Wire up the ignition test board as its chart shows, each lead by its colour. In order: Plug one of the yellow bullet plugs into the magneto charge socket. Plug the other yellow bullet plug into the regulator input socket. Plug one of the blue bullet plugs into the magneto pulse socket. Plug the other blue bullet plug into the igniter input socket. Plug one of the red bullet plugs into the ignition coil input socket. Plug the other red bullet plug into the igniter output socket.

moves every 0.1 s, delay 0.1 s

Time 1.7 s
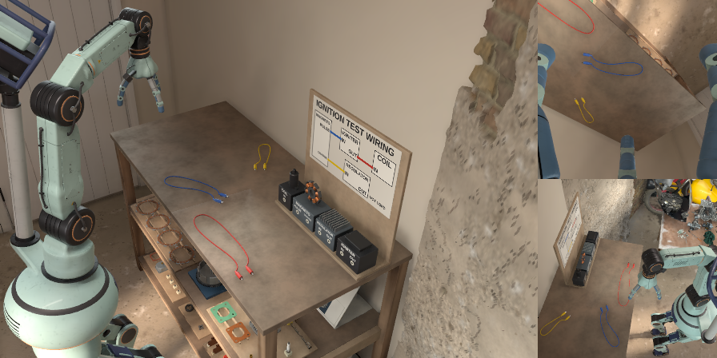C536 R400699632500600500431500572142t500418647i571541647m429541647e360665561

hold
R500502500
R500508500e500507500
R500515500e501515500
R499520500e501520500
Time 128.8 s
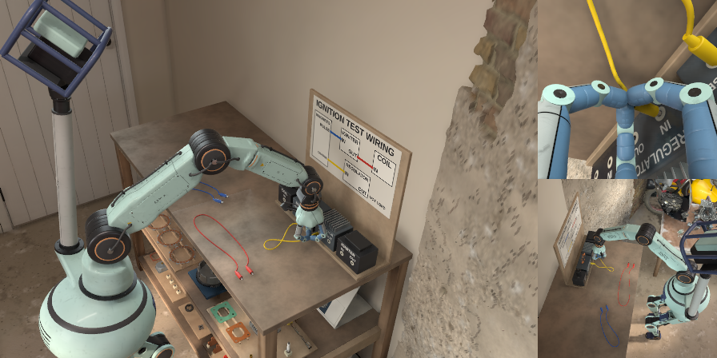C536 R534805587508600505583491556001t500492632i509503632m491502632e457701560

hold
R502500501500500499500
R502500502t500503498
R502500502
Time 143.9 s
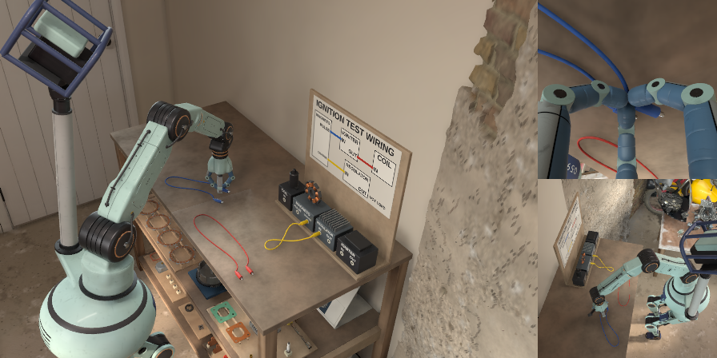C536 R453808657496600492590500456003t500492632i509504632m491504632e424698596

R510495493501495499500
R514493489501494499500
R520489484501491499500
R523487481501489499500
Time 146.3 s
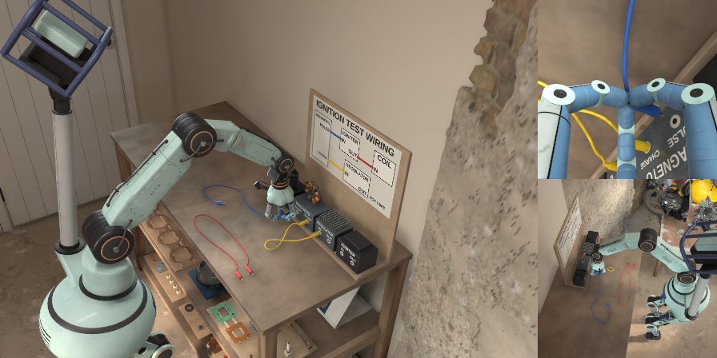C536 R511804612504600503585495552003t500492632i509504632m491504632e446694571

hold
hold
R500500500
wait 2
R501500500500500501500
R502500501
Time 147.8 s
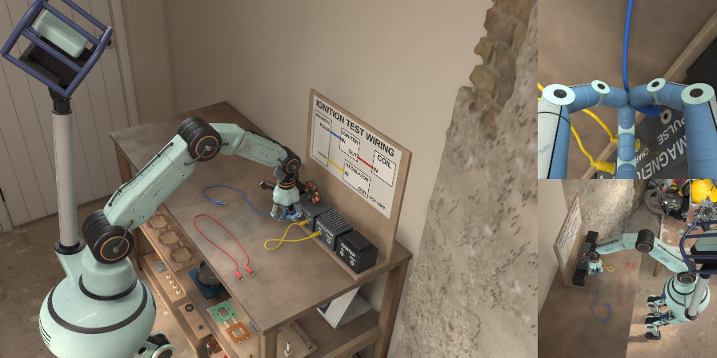C536 R515805614503600503584496553003t500492632i509504632m491504632e449699572

hold
hold
hold
R501500500
R502500502
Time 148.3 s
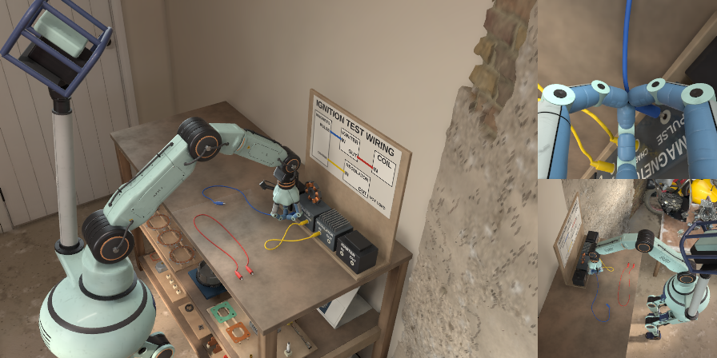C536 R515805614503600503584496553003t500492632i509504632m491504632e449699572

R502500502
R502500502499500500500
R503500502
hold
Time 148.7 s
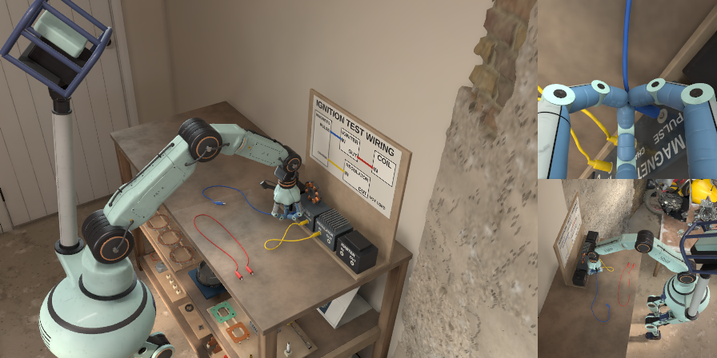C536 R516805615503600502585496553002t500492632i509504632m491503632e450700573

R502499501
hold
hold
hold
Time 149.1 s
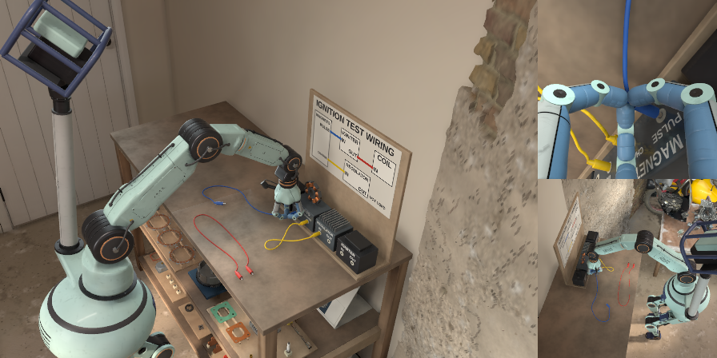C536 R516805615503600502584496553002t500492632i509504632m491503632e450700573

R502499501501500499500t500505497i492497495m507498495
Rt500507495i489495492m510496492
R503499501t500508495m511496492
R503500501500500499500
R503500501t500506497i492497495m508498495
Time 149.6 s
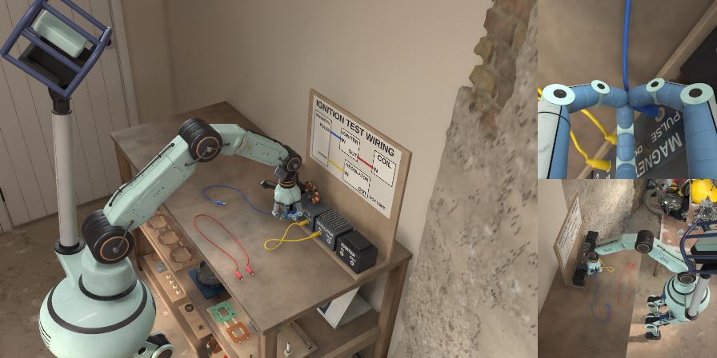C536 R516805615504600502584495553002t500492632i509504632m491502632e450700573

R503499502501500499500t500503499i495499498m504500498
R503499502501500499500
R503499501501500498500t500504498i495498497m505500497
R503500502i494498496m506500496
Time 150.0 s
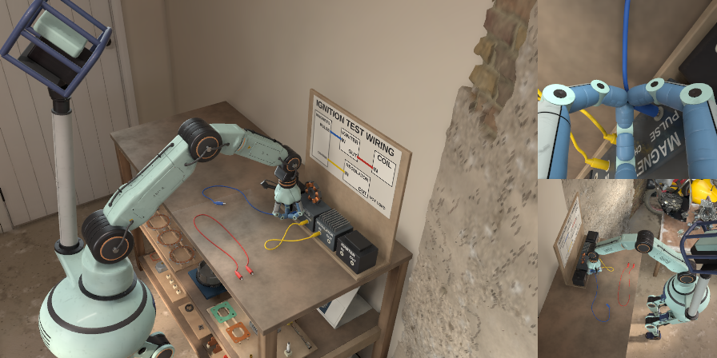C536 R517805615505600503584494553002t500491633i509503633m491502632e449699573

R504500502501500499500t500505497i493498496m507499496
Rt500506496i492497495m507499495
R504499502501500499500i492497494m508499495
R504499503t500507496i491497494m509498494
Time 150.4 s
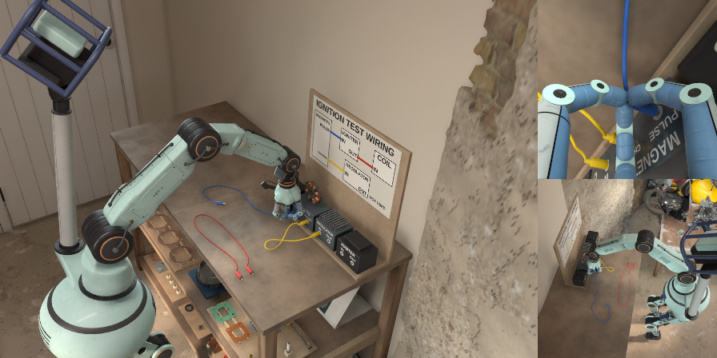C536 R517805615507600504584492553002t500491633i509503633m491502632e449699573

R504499503501500499500t500508495i490496493
R505499503501500498500m510498493
Ri489495492m511498493
R504499502t500509494m511497492
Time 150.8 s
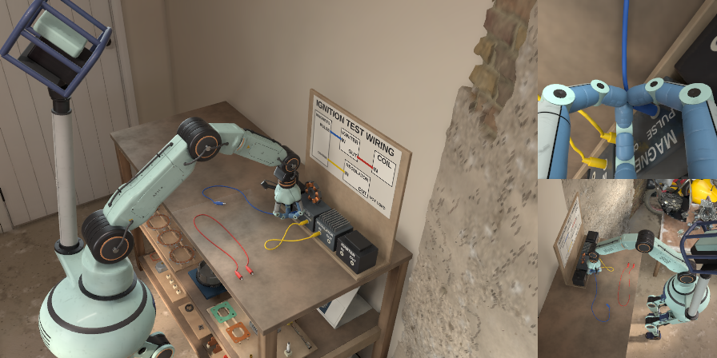C536 R517805616508600505584490554002t500491633i509503633m491501632e449699573

R504500502501500499500t500507496i492497494m508499495
Rt500504498i495499497m505501498
Rt500505497i494498496m506501497
Ri493498496m507500496
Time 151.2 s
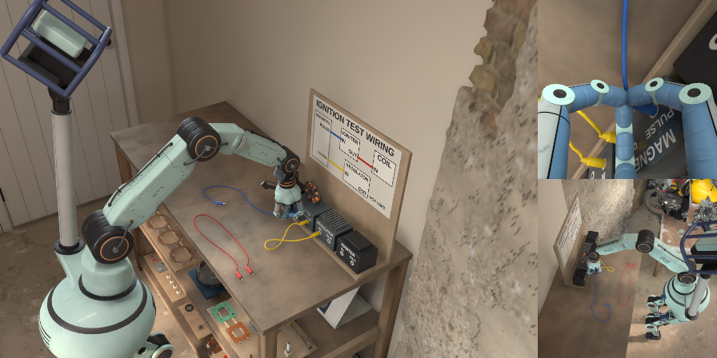C536 R518805616509599506584489554002t500491633i509503633m491501632e449699572

Rt500506496i492498495m507500495
Rt500507496i492497494m508499495
R502499501i491497493m509499494
R501499501t500505497i494499496m506501497
R501500500m505501497
R500500500
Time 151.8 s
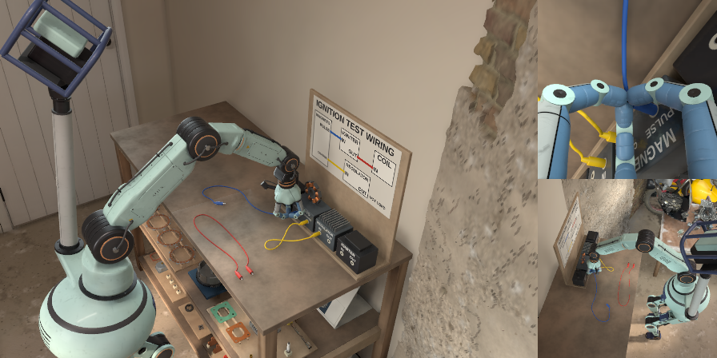C536 R518805616509599506584489554002t500491633i509503633m491502632e449698572

R499500499
R499500499
R498500499
R498499499
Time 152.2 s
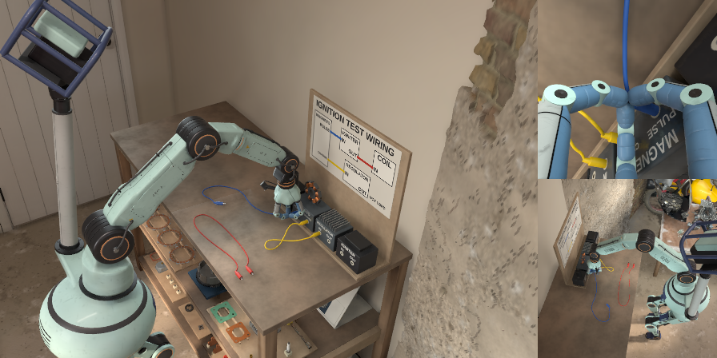C536 R517805615509599506584489553002t500492632i509505633m491504633e448697572

R498499499
Rt500503498
R499500499
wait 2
Rt500499499i498499498m502500498
Rt500492500i504502499m496503499
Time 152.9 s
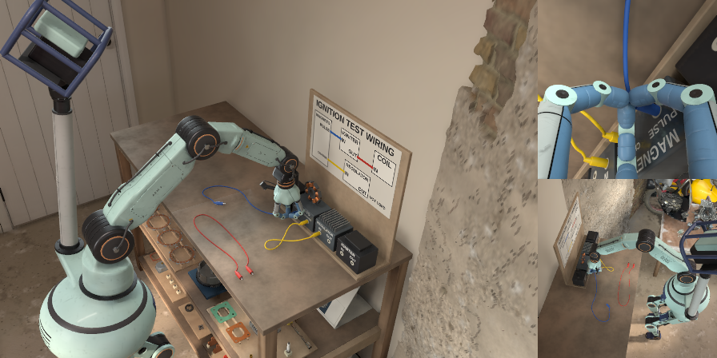C536 R517805615509599506584489553002t500493632i509505633m491504633e448697572

Rt500487501i509505500m492506500
Rt500488501i509505500m492506500
hold
hold
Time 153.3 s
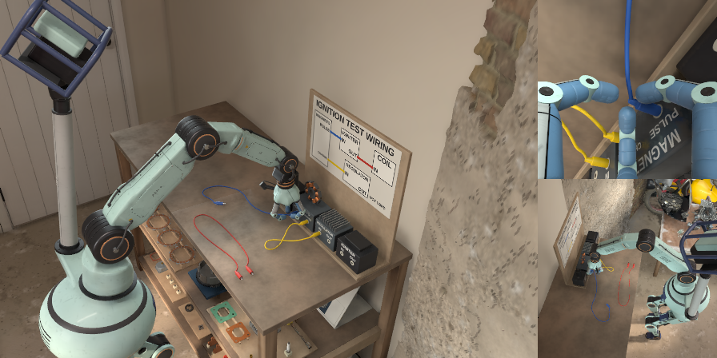C536 R517805615509599506584489553023t500480633i517510633m483510632e448697572

Ri501500500
R499501500
hold
R499500499
R499499499
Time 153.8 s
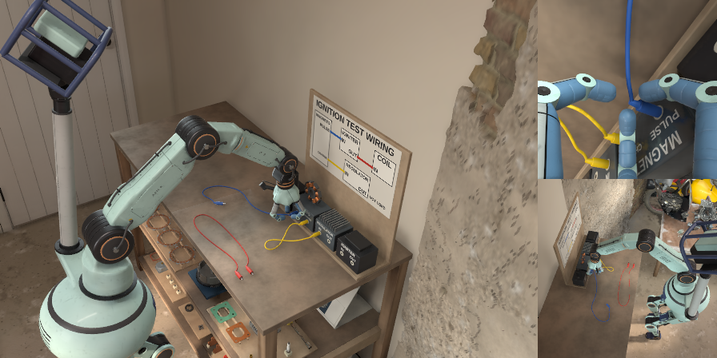C536 R516805615509599506584489553025t500479633i518510633m482511632e448697572

R498498499
R498495500
R497490500500501500500
R487477500500502501500
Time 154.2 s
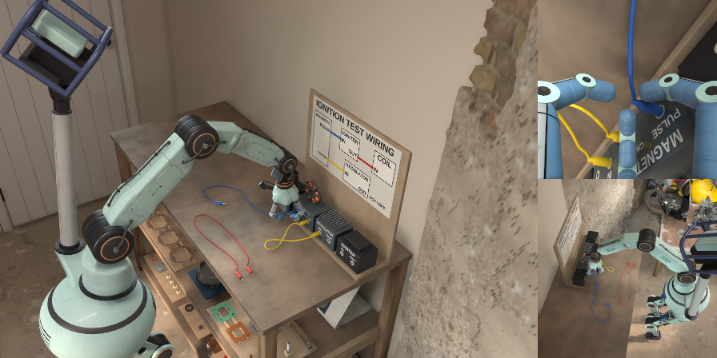C536 R516803615509599506584489553025t500479633i518510633m482511632e447695571

R476468500499504502500
R472471502498505502500
R474481504498505503500
R485492504499503502500
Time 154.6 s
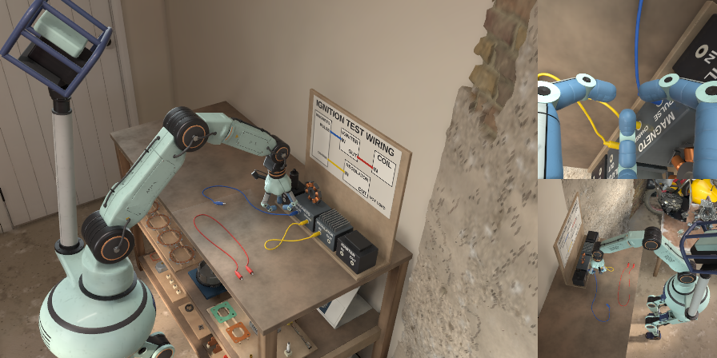C536 R506792615508600504587491548025t500479633i518510633m482511632e438687569

hold
R500500500
hold
R500500500500501500500
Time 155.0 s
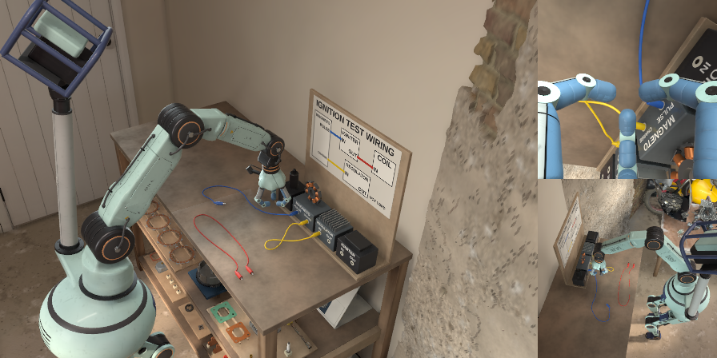C536 R503791616507600503588493547025t500479633i518510633m482511632e438686569

R497500502500502500500
R494500505500503501500
R488500509500506501500
R481501513500510501500
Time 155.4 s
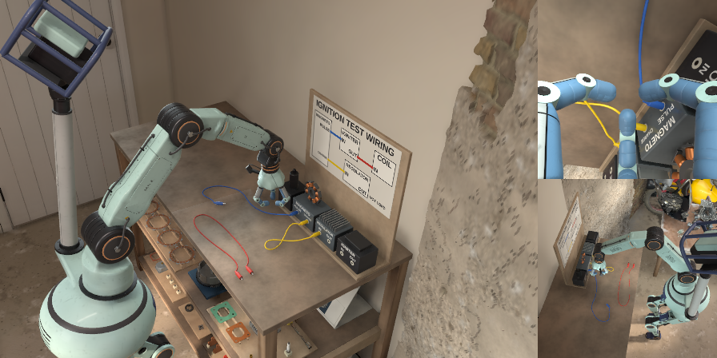C536 R502790617506600503589493544025t500479633i518510633m482511632e437686569

R474501517499513501500
R468502520499515502500
R462502522500517502500
R460502522500517502500
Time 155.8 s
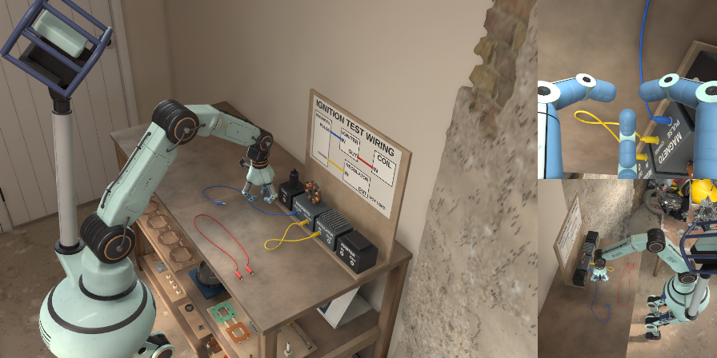C536 R489791625504600501597496524025t500479633i518510633m482511632e431684573

R458503520500516502500
R459504518500514502500
R458507515500512502500
R457510513500511502500
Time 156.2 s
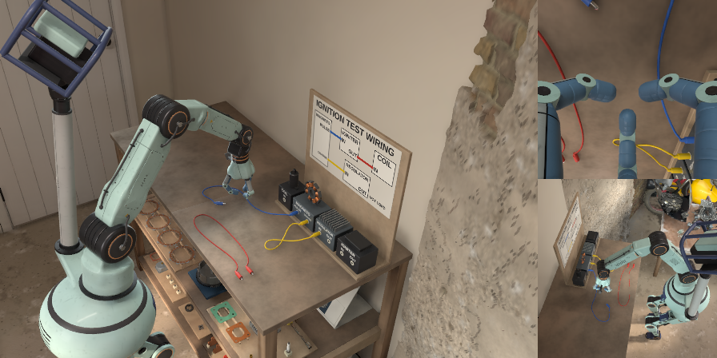C536 R471793633502600500600498501025t500479633i518510633m482511632e425682576

R458513510500510502500
R461515507500508501500
R468515505501506501500
R475512503501504501500
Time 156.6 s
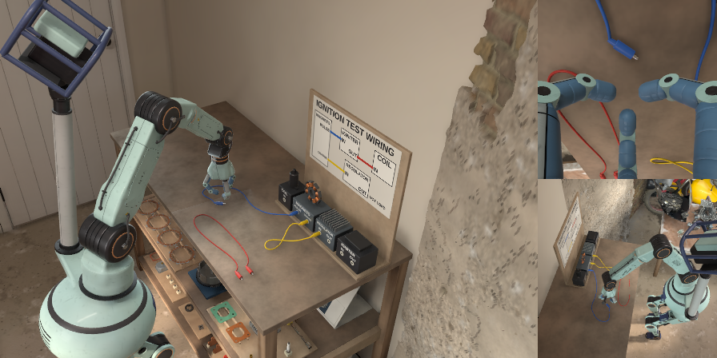C536 R453799637501600499599499487025t500479633i518510633m482511632e420681579

R483509502500503501500
R490505501
R495502501
hold
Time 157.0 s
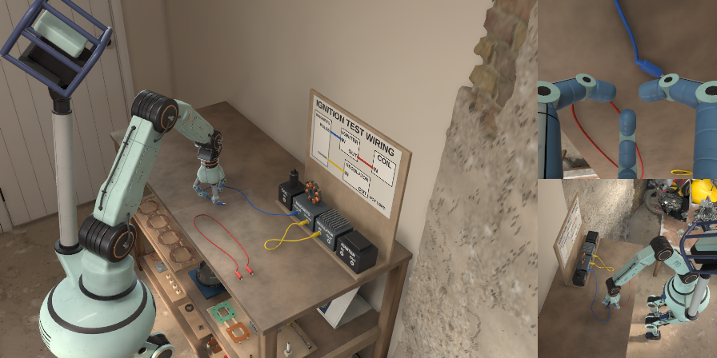C536 R447802638500600499599500484025t500479633i518510633m482511632e419681580

hold
hold
R501501501
R502502502
R503504504
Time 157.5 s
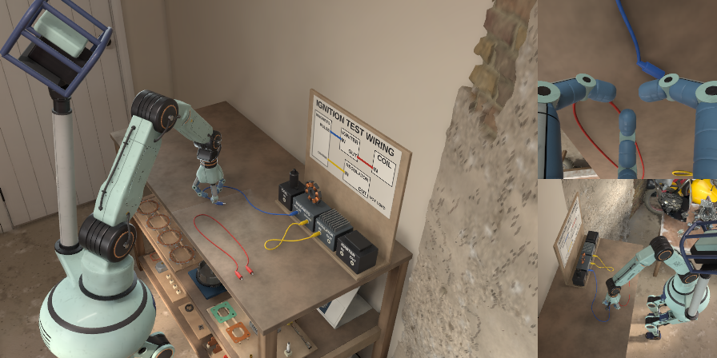C536 R446802638500600500599500484025t500479633i518510633m482511632e419681580

R503505506
R504507508
R504509509
R504511507
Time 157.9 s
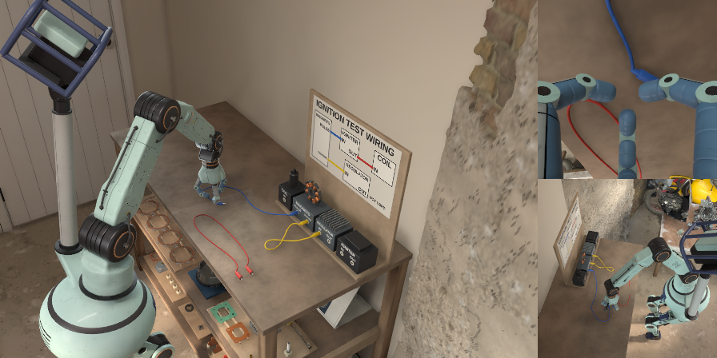C536 R448804640500600499599500484025t500479633i518510633m482511632e420683583

R502511505
R501512502501499500500
R501512501
R501511500
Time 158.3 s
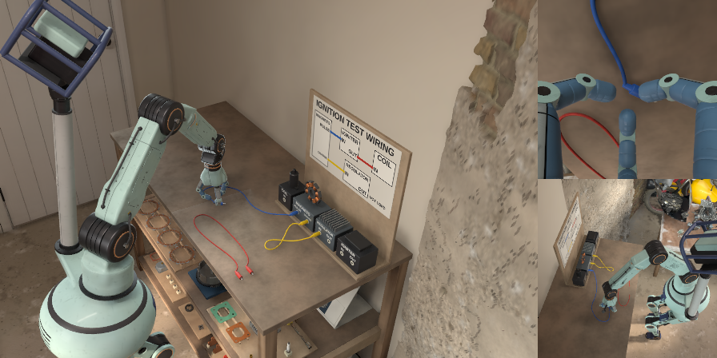C536 R449809643500600500599500484025t500479633i518510633m482511632e422687586

R500509500
R500506500
R500503500
R500501500
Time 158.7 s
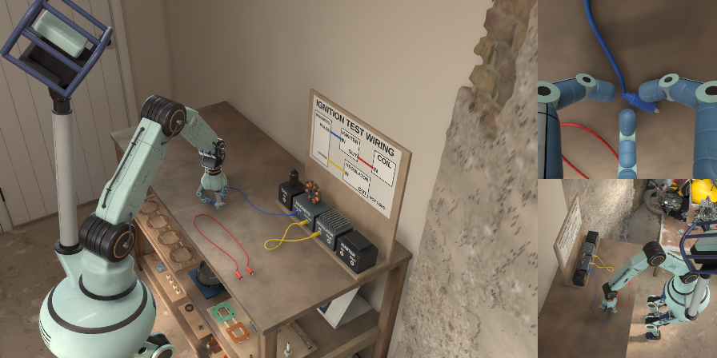C536 R449813643500600500599500484025t500479633i518510633m482511632e423689588

hold
hold
Rt500505500i496498500m504497500
hold
Rt500505500i496498500
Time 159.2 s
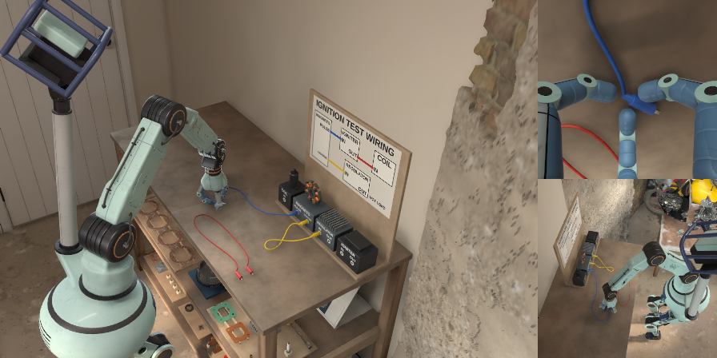C536 R449814643500600500599500484022t500482633i517509633m484510633e423689588

Rt500504500i495497500m504498500
Rt500504500m504498500
Rt500504500i495497500m504498500
Rt500499500i499500500m501500500
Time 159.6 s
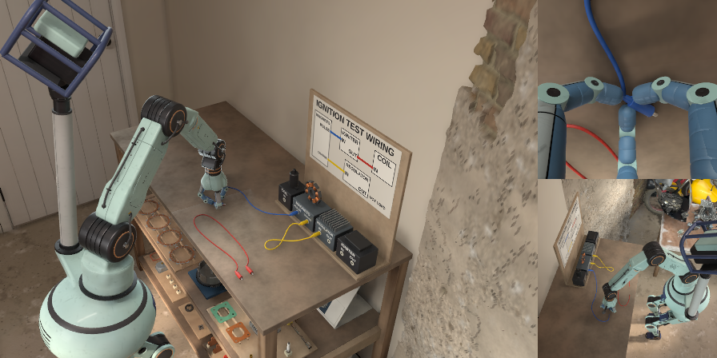C536 R449814643500600500599500484012t500487633i512507633m488507633e423689588

Rt500502498i496498497m504498497
Rt500504497i494496496m506497496
hold
hold
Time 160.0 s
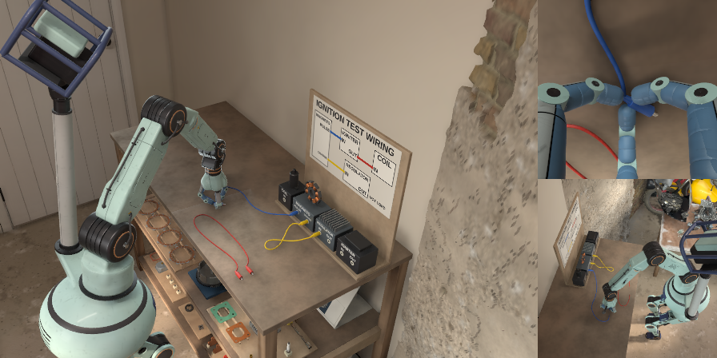C536 R449814643500600500599500484010t500487632i512506633m488506633e423689588

hold
R500497500
R500493500
R500491499
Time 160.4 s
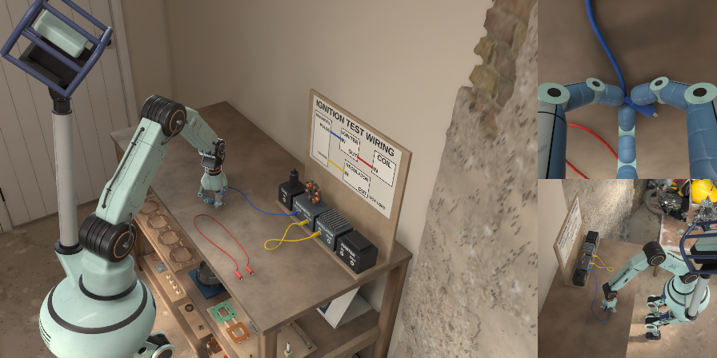C536 R449813643500600500599500484010t500487632i511506633m488506633e423689587

R500491499
R500491500
R500491500
hold
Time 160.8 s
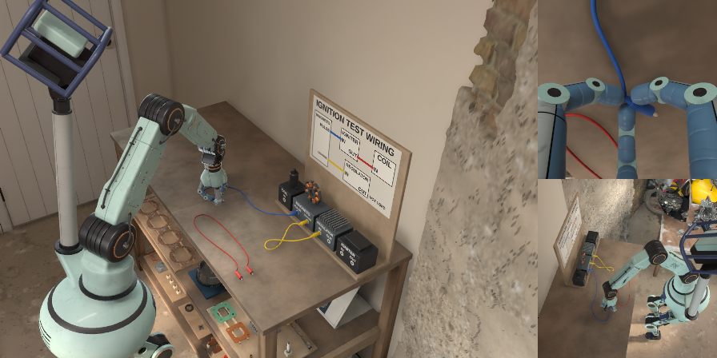C536 R449808643500600500599500485010t500488632i511506633m488506633e421686585

R500498500
hold
hold
R502498498
R504495496
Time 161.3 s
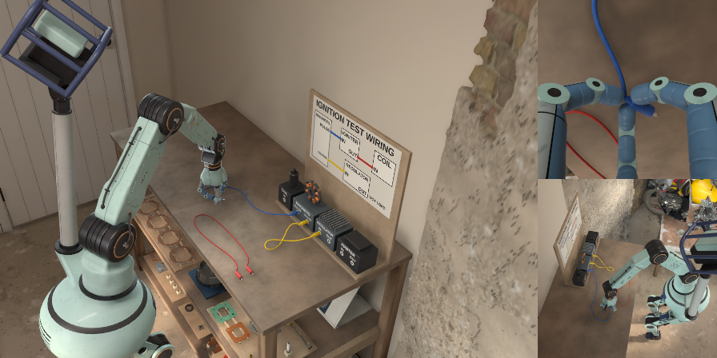C536 R449808643500600500599500485010t500488632i511506633m488506633e421686585

R508491492
R511488487500499500500
R516484481499498500500
R520481477499498500500
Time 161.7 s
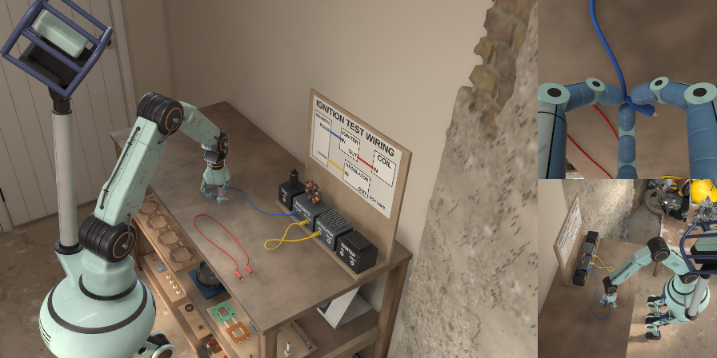C536 R454802637500600500599500486010t500488632i511506633m488506633e422683580

R523480474500498500500
R525480473500497500500
R526484471500496500500
R526489470499496500500
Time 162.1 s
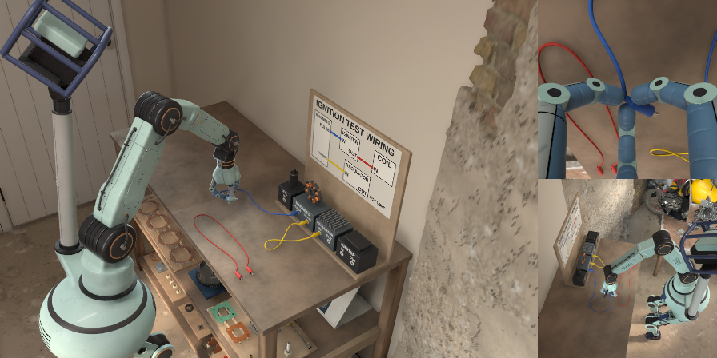C536 R463795627500600500599500490010t500488632i511506633m488506633e422679573

R526493469499496500500
R527496468499496499500
R526497466500495499500
R525496465500494500500
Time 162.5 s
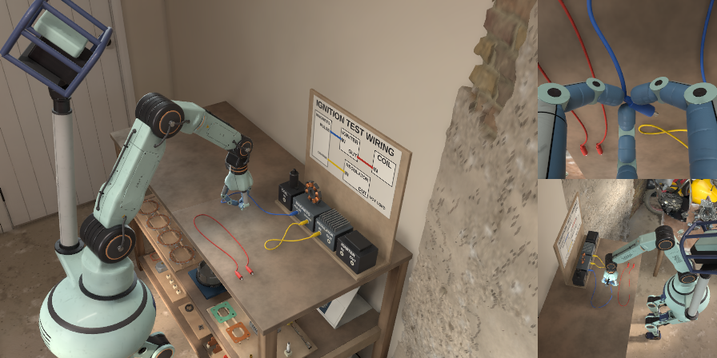C536 R476792611500600500600500497010t500488632i511506633m488506633e425676565

R525496465499494500500
R527497465499494499500
R527498466500494499500
R527499465500493499500
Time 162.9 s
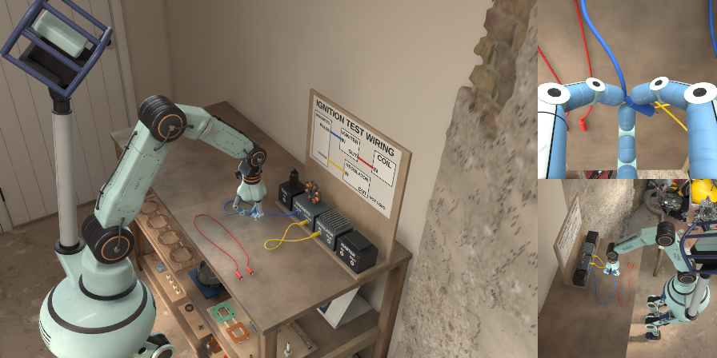C536 R486791598500600500600500505010t500488632i511506633m488506633e428676560

R527499464499492499500
R527499465499492499500
R526499467500492499500
R527500467500492499500
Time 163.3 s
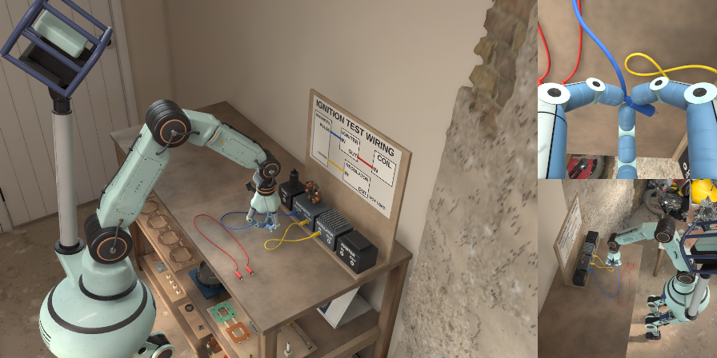C536 R500790581501600501598499519010t500488632i511506633m488506633e433677554

R529501469499491499500
R531502470499490499500
R533505472500488499500
R537508473501487498500
